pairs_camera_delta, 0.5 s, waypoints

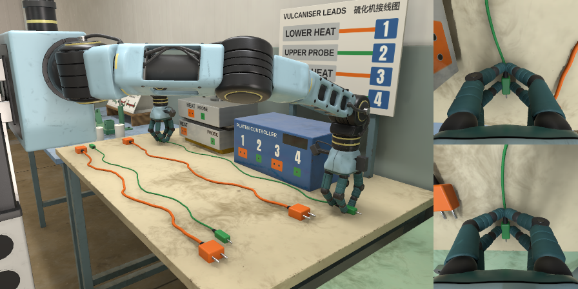R 289 136 815, 2 96 27, 79 -18 59, 0, tips 19 -7 129, 19 5 128, -19 13 131, -19 -14 132. L -218 -26 1412, 2 96 27, -75 19 -63, 0, tips 18 5 132, 19 -6 132, -19 -12 130, -19 14 130. Base. Camera 375, -1 -96 -27

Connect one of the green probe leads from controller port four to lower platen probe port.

R: position x=-30 y=-25 z=-2 rotation rx=-0.2 ry=-11.9 rz=-2.9 thumb thumb_x=+0 thumb_y=+17 thumb_z=-10 index index_x=+0 index_y=-25 index_z=-17 middle middle_x=+0 middle_y=-35 middle_z=-22 ring ring_x=+0 ring_y=+35 ring_z=-22 | L: position x=+20 y=-15 z=-41 rotation rx=+0.2 ry=+12.6 rz=+3.6 thumb thumb_x=+0 thumb_y=-25 thumb_z=-15 index index_x=+0 index_y=+33 index_z=-23 middle middle_x=+0 middle_y=+31 middle_z=-18 ring ring_x=+0 ring_y=-30 ring_z=-18 | base forward=+0 left=+0 turn_left=+0.0
